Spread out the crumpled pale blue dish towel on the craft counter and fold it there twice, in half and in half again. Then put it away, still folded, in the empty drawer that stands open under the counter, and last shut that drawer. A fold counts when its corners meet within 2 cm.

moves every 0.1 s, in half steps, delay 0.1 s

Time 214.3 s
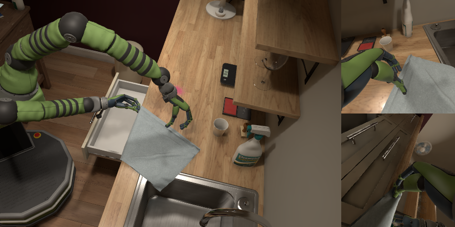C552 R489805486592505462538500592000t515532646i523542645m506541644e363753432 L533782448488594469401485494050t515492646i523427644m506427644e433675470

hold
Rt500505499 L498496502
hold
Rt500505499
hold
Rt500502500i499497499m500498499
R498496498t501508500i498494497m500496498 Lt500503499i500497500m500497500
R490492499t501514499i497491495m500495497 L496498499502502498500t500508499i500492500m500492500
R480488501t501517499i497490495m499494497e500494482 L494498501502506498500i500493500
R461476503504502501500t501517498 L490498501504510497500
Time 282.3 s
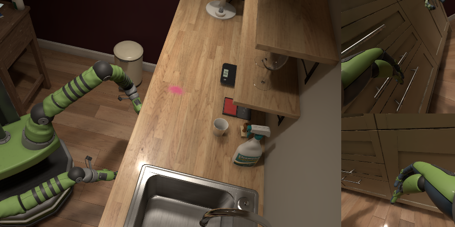C552 R458885438518583552597493478032t515517647i523565644m506564644e339848368 L493903542531591472452541578000t515466646i523455644m506456643e440787532

R415456517i500503500 L380434525t500513501i502485500m500486501
R415454517 L386416524t500520500i501481500m500480501
R421454516e468482468 L394408523t500518500i500481500m500484499
R436462514 L415418517m500488500
R452472512 L436436514m500494500
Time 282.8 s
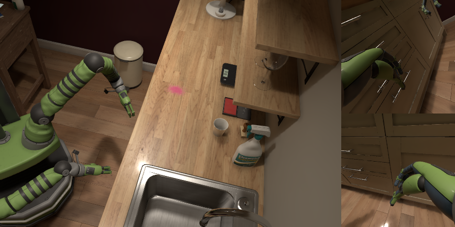C552 R443877442519583552597492477040t515513647i523568644m506568644e331844360 L472892547532591472452541578030t515482647i524437644m506438644e429775534

R471482506 L461462507
Lm500499500
hold
hold
hold
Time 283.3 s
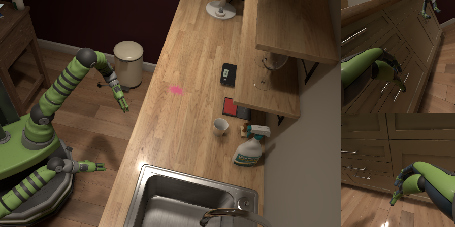C552 R437873443518583552597493478040t515513647i523568644m506568644e328843357 L463884549531591472452541578040t515486647i523432644m506432644e422768533

hold
hold
hold
hold
hold
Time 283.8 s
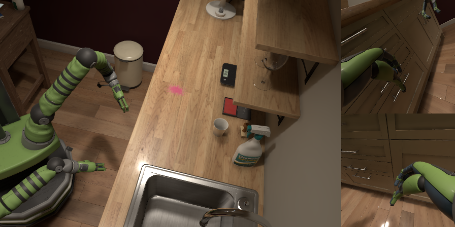C552 R437873443518583552597493478040t515513647i523568644m506568644e328843357 L463884549531591472452541578040t515486647i523432644m506432644e422768533

hold
hold
hold
hold
hold
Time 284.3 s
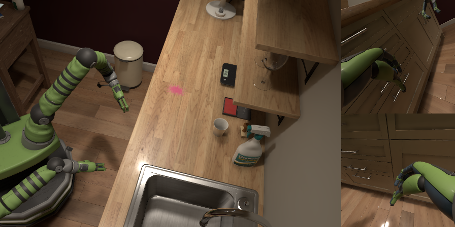C552 R437873443518583552597493478040t515513647i523568644m506568644e328843357 L463884549531591472452541578040t515486647i523432644m506432644e422768533

done
